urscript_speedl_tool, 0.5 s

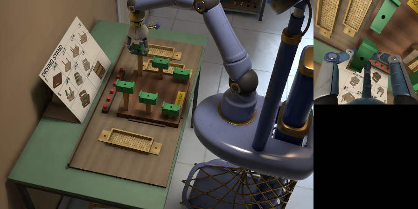R -78 1211 1451, 2 100 6, -23 6 -97, 30, tips 0 -31 147, 13 13 143, -14 14 143. Base. Camera 1420, 0 74 68, 100 0 0

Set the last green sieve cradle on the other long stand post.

speedl(in_tool([-0.001, 0.003, 0.024, 0.00, 0.00, 0.00]), a=5)
rq_move(228)
set_thumb([0.000, 0.000, 0.000])
set_index([0.000, 0.000, 0.000])
set_middle([0.000, 0.000, 0.000])
set_base([0.000, 0.000, 0.000])
